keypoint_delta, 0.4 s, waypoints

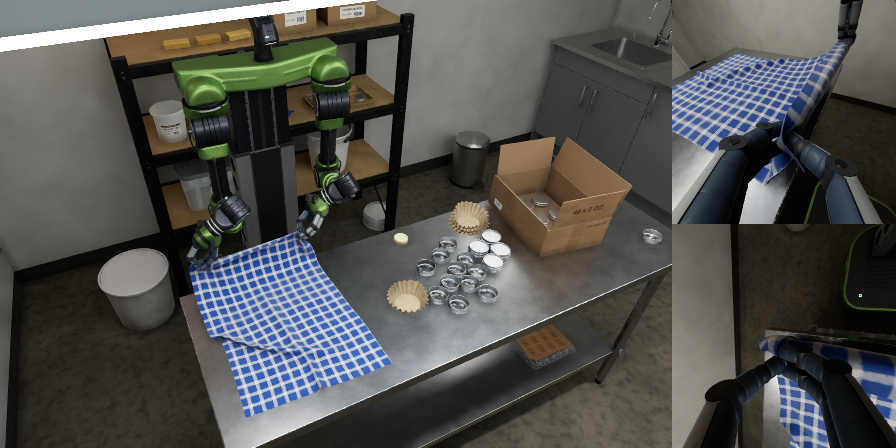R -446 1114 1173, -34 94 -6, 78 32 54, 0, tips 0 -7 144, 12 3 146, -12 4 147. L -121 1116 1328, -46 53 -71, -77 16 62, 0, tips 0 6 145, 12 -3 147, -12 -4 147. Camera 1241, 0 63 78, 100 0 0

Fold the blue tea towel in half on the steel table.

R460590558505503540506499541t500512495i500491495m500488494 L458567560513547539509546535t500482491i500516492m500516492
